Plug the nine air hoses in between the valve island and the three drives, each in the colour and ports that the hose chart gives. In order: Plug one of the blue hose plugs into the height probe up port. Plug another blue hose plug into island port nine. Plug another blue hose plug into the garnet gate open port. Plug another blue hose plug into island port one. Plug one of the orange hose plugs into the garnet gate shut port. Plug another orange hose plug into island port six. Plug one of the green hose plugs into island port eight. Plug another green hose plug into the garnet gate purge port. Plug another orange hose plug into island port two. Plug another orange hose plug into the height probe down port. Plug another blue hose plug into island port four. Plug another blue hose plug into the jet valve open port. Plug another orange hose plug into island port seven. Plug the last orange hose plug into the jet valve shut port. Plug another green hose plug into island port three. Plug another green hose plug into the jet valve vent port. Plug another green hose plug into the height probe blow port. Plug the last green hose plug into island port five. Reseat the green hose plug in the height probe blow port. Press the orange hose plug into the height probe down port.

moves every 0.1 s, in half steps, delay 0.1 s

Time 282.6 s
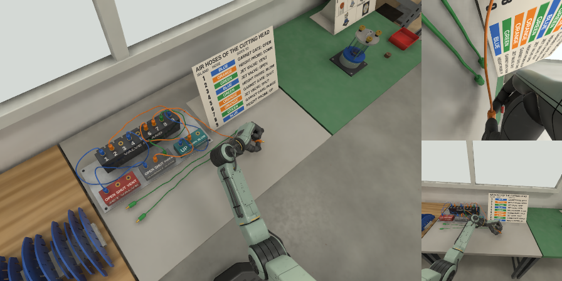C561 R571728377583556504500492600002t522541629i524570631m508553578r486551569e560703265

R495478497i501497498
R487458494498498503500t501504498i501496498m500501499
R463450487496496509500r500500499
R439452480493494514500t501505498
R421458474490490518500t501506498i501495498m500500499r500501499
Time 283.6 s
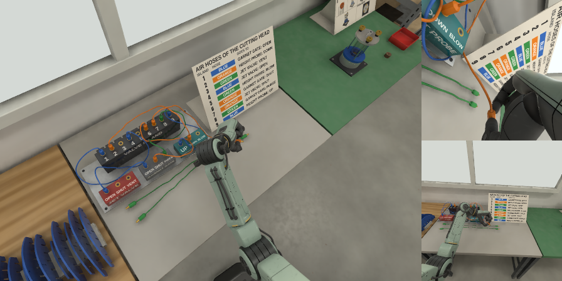C561 R543712367566575507488501599001t522541628i525569631m508554576r487552568e552700266

R413474468484484530500
R415474469487486530500
R416478470486486532500
R418482471484486530500
R418484471484486530500
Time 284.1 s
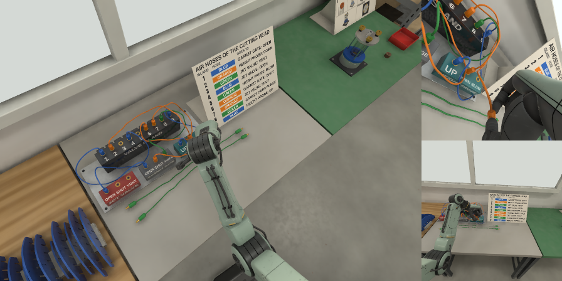C561 R518706358542591504472509596001t521541628i524569631m508554576r487552568e546696268

R418484471486484532500
R420484472486484532500
R421488471486486532500
R421490471484486530500
R421490471484486530500
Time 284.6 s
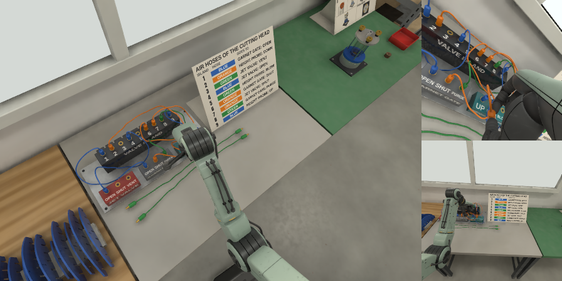C561 R494702349516599496456511589001t521541628i524569631m508554576r487552568e543693271

R418490471486486532500
R416492470486486532500
R415492469486484532500
R413492468486484532500
R409496467486486532500
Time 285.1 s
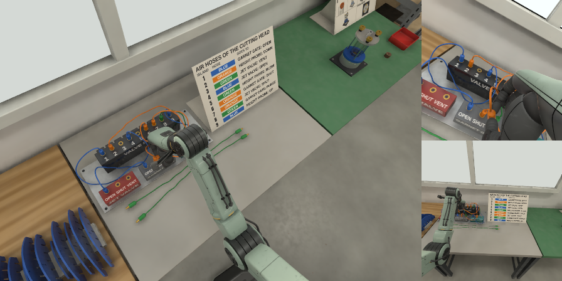C561 R470699340490598483441508580001t521541628i524569631m508554576r487552568e540690272

R405502465486488532500
R406512463487488530500
R410522466489488527500
R422538472489490524500
R438550477490492522500
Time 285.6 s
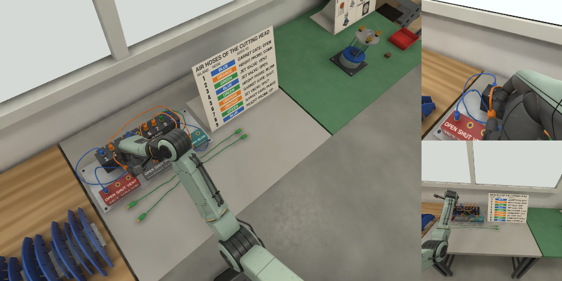C561 R444700330469590469429500571001t521541628i524569631m508554576r487552568e536689271

R461560486492494519500
R480564494495496514500
R491558499496498509500
R497548501
R501528503
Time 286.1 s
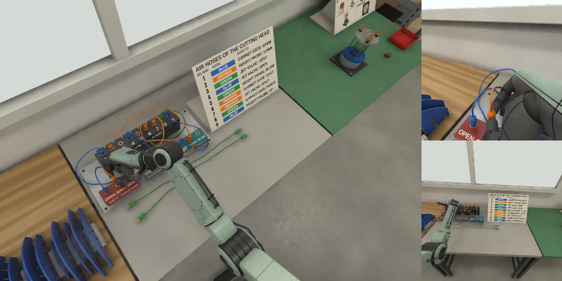C561 R433715326459582461425495566001t521541628i524569631m508554576r487552568e537691268

R502510501t502508497r500500499
Rt502505498i501495498
Rt502504498
Rt501504498m500500501r500500501
R498502499t501506498i501494498
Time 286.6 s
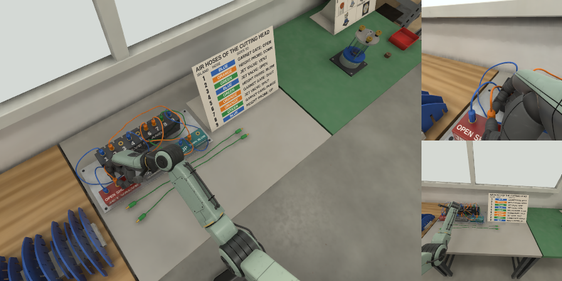C561 R434718326459582461425494566001t522541629i524569631m508554576r487552567e537692268

R498508496499500502500i501494497
R497512493497500501500t501507497
R498512496i501494497m500500499r500500499
R498512499
R500512500
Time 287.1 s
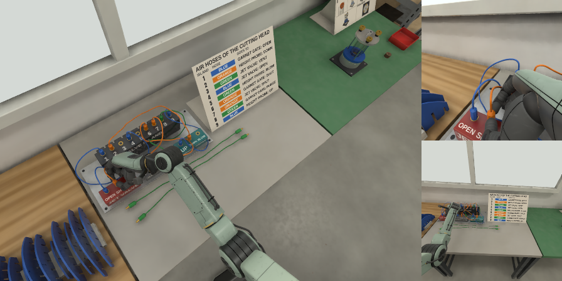C561 R433721325458581459425495567001t522541629i524569631m508554576r487552568e537692267

R501512498
R499514497
R499514497t501508497i501493497
R498510499t501509496i502491496
Rt501511495i502490495
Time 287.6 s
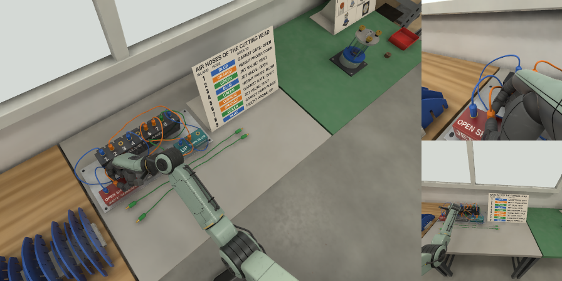C561 R433723325458581460426495567001t522541628i524569631m508554576r487552567e538693267

Rt501512495i502489495
Rt502513494i502488494
Rt502517492i503485492
Ri503484491
R497508498
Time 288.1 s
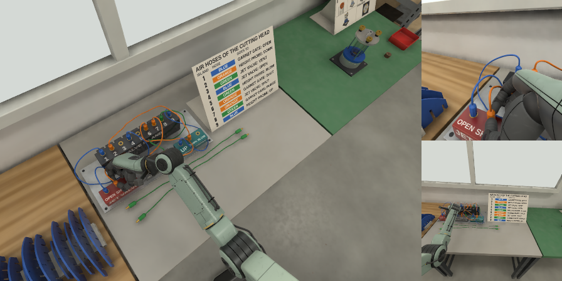C561 R433723325458582460426495567001t522541628i526568631m508554576r487552567e538693267

R495510497t502518492
R495516497
R495522497
R493528496
R492530494
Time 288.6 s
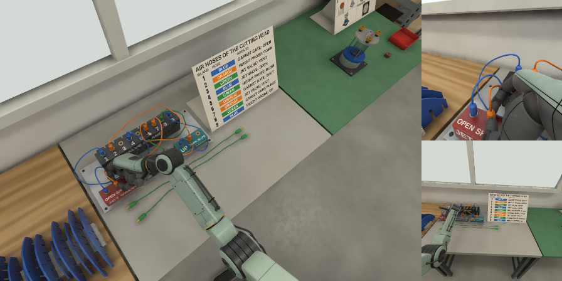C561 R433724325458581460426494567001t522541628i526568631m508554576r487552567e538693267

R492528494
R492524494
R492520494
R493508496
R494500498
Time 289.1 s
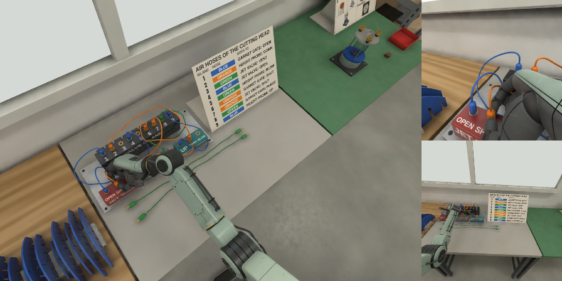C561 R433725325458581460426494567001t522541628i526568630m508554576r487552567e537693267

R496498499
hold
hold
R494496498t503517492m500500501
R496490499t502506499i500495496m500499504r500499504
R499472502t501492501i498512500m500500508r500499507
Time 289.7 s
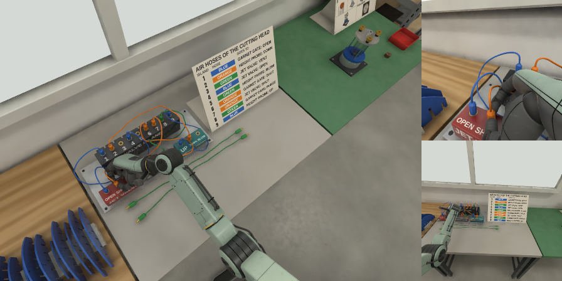C561 R433725325459582459426496567001t521541629i526568631m508554576r487552567e537693267

R502450504t500483502i497519501m500499512r500497511
R509426508t500481502i497520502m500499509
R515416510502502497500i497514501m499499506r500499506
R514406507502504494500t500494500r500500502
R516406494503504492500t500499499
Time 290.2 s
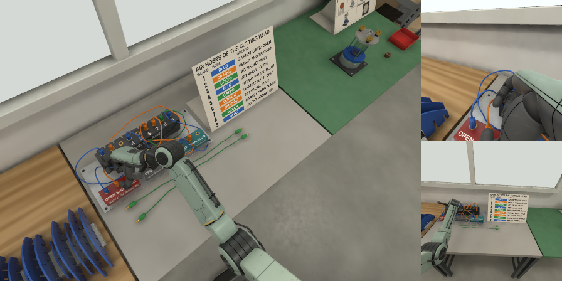C561 R435710327459582461426495567029t521523632i523589632m508552588r487548579e537691269

R532434466503504492500
R551466443503502492500
R558502433502504489500
R556536434502504489500
R549566441502504489500
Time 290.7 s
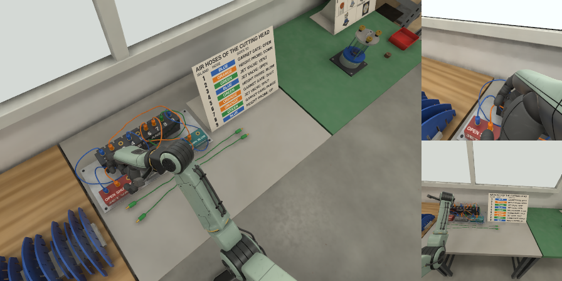C561 R445696317463586466430497571031t521522631i521592632m507552589r487549579e539695264

R540584452502504489500
R532590459502502489500
R529588464503502492500
R525580471502504494500
R519574479502502494500
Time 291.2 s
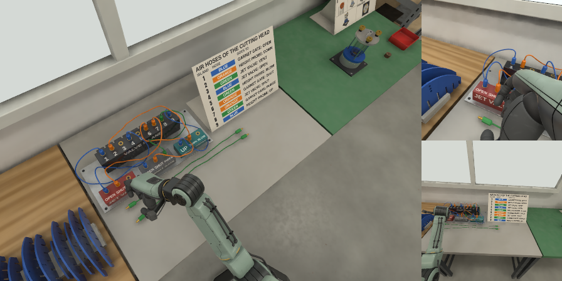C561 R456717305468590470432501574031t521522631i521592632m507552589r487549580e551708248

R511562491
R504552498501502498500
R502532501500502500500
hold
hold
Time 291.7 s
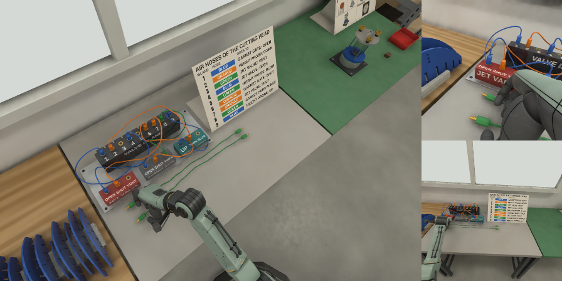C561 R459733302470591471434502575031t521522631i521592632m507552589r487549580e556712241

R498504496t500501499i500499499
R494510494500498500500t501504498i501495498
R491516492t501507498i501492499
R490520491t500510499i501490500
R492520490t500509499i501489500
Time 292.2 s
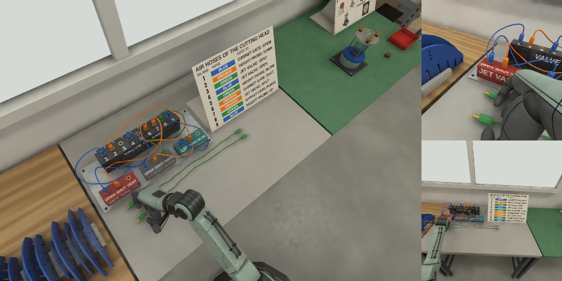C561 R458735301471591471433502574025t522525629i522587630m507552589r487549580e556712241

R497516493t500507500i501495500
R499510497t500502500i500499499
Rt501499499i501496498m500500499r500500499
Rt501505497i502489496m501500496r500500496
Rt501512495i503483493
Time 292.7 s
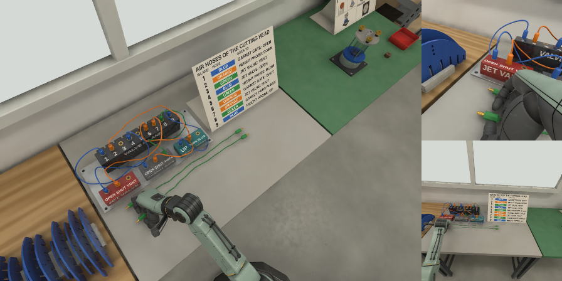C561 R457738300470591471433502574011t522535628i523578630m507552589r487549579e557713239

Ri502487495m500500496r500500496
Rt500508499i501493499m500500496r500500497
Rt500503500i500496500m500500496r500500497
Rt500498501i500500501m500500496r500501497
Ri500499500m500500496r500501497
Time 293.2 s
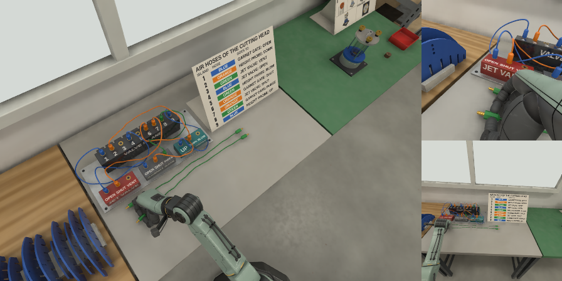C561 R457738300471591471433502574001t523540626i525568628m508552582r487549573e557713239

Rt500501500m500500496r500501497
Ri500498500m500500496r500501497
R500504500t499503499i500497499m500501497r500501497
hold
Rt500505499i501494499m500502499r500501498
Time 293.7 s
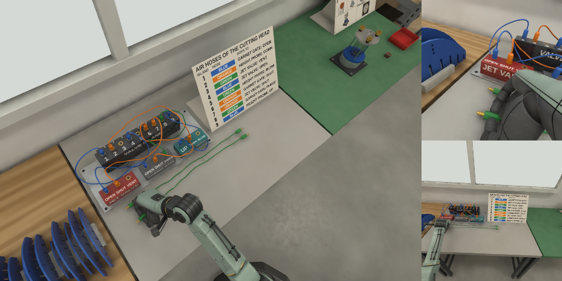C561 R457738300471591471433502574002t523539627i525568628m508552576r487551569e557713239

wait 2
Rt500506499i501494498
hold
R501500498
R499494497
R498486499
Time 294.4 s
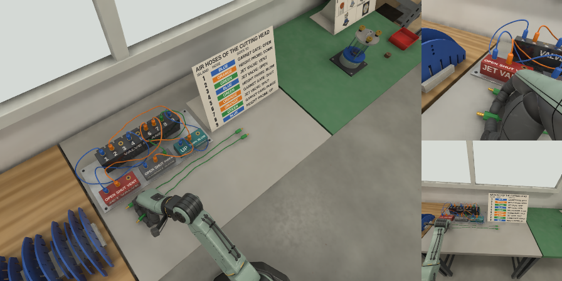C561 R457738300471591471433502574002t523540628i525567629m508554575r487551567e557713239

R500474500t501504498i501497498
R500466500t500502499i500498499m500500501r500500501
R500466500m500499502r500500502
R500478500
R500494500t501502499m500499502r500499502
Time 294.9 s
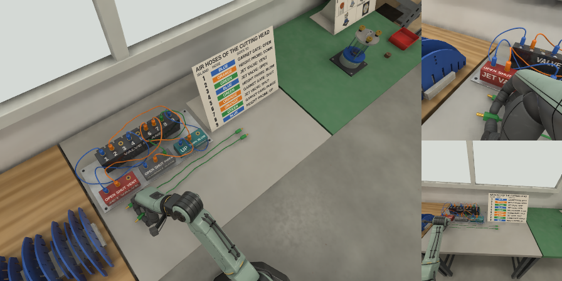C561 R457731299470591471433502574003t522539628i525567629m508554576r487551568e555712241

hold
hold
hold
R499476502501500498500t500504499i500496499
R498452506505500496500
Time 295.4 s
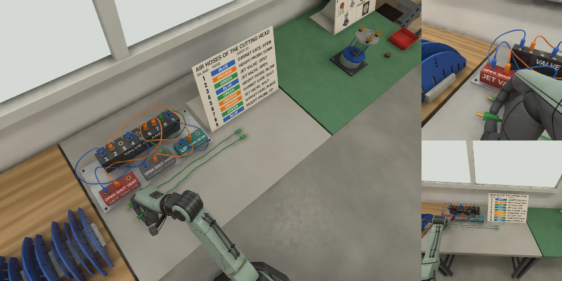C561 R457730299471591471433502574002t523539628i525567630m508553578r487550570e554712242

R493436517514498490500t501505499i501496498m500501499r500501499
R488430525522496486500t501506498i501495497
R484428530527494482500i501494497m500501498r500501498
R483430532528494480500t500505498i501495497
R482434534528494480500t500506498i501494497
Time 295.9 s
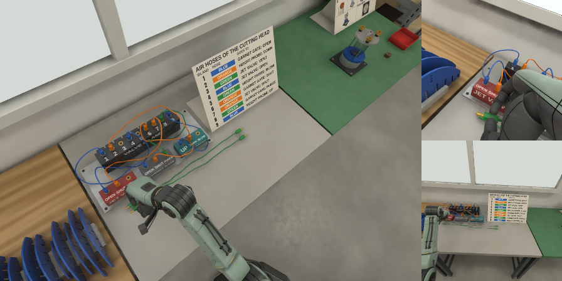C561 R455714305481597485431497573002t523540628i525567630m508554577r487551568e545706247

R485440533529496479500t500505498i501495497
R485448536531496480500t500503499i501496498
R486454539529494481500t500504498i501495497
R482462541528494480500t500504499
R480468544529496481500t500505498
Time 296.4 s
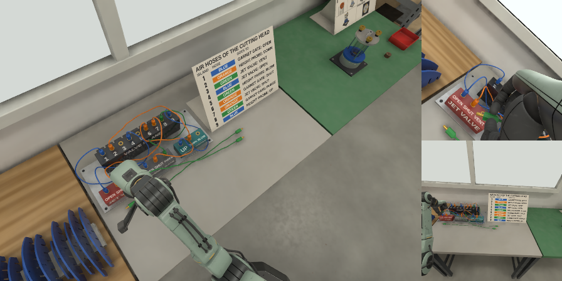C561 R452698317500599512427492567002t523540628i525567630m508554576r487552568e531697253

R479476546529494481500i501494496
R479482546529494481500t501507497i502493496
R479488549529496481500
R479492549529496481500t501508497i502492495
R476494549531494482500
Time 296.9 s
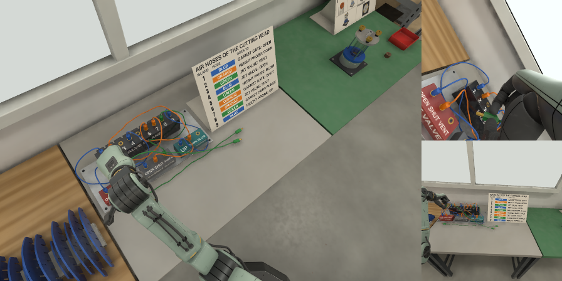C561 R447692331517591538422489561001t523540628i526567630m508554576r487552568e523690255

R475498551532494481500t501509497i501490495
R475500551530494481500
R474504553530494481500
R475506555531494482500
R474510560531494482500
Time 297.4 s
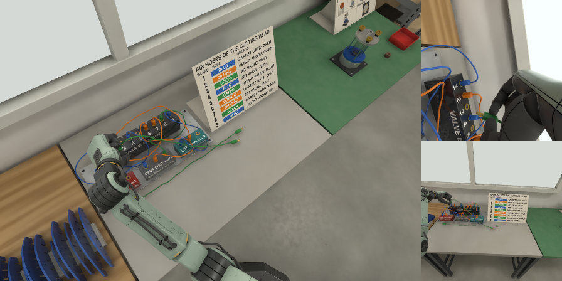C561 R441690347530573562417488554001t523540629i525566631m508554576r487552568e517684256

R474518564529494481500
R474530564528492483500
R480546547526492486500
R489560524521494487500
R496556507512496493500
